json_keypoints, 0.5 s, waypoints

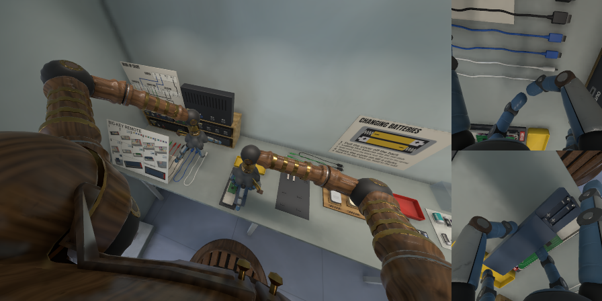R 479 58 66, -2 0 -100, -4 100 0, 54, tips 0 -37 179, 128 0 172, 0 37 179, -127 0 172. L 594 382 78, -1 0 -100, 64 77 -1, 7, tips 0 13 163, 146 0 158, 0 -13 163, -146 0 158. Base. Head 20 52. Camera 108 29 839, 58 21 -79, 34 -94 0
{"right": {"points": [481.3, 57.8, 185.9, 480.6, 21.0, 65.9, 477.6, 94.5, 66.0], "thumb": [0.0, -36.6, 178.7], "index": [127.5, 0.1, 172.0], "middle": [0.0, 36.6, 178.8], "ring": [-127.4, 0.1, 172.1]}, "left": {"points": [595.3, 382.6, 198.2, 603.0, 392.7, 78.1, 585.7, 372.2, 78.3], "thumb": [0.0, 12.9, 162.7], "index": [145.7, 0.0, 157.5], "middle": [-0.3, -13.5, 163.0], "ring": [-145.8, 0.0, 157.8]}, "base": [0.0, 0.0, 0.000], "head": [0.349, 0.900]}

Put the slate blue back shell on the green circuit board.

{"right": {"points": [479.8, 110.2, 177.3, 477.1, 81.3, 57.2, 476.8, 140.0, 57.5], "thumb": [0.0, -31.0, 176.7], "index": [132.8, 0.1, 168.4], "middle": [0.0, 28.3, 176.1], "ring": [-130.5, 0.1, 170.0]}, "left": {"points": [595.2, 382.6, 198.2, 603.0, 392.7, 78.2, 585.7, 372.1, 78.3], "thumb": [0.0, 13.0, 162.7], "index": [145.6, 0.0, 157.7], "middle": [-0.3, -13.6, 162.9], "ring": [-144.9, 0.0, 158.4]}, "head": [0.347, 0.900]}
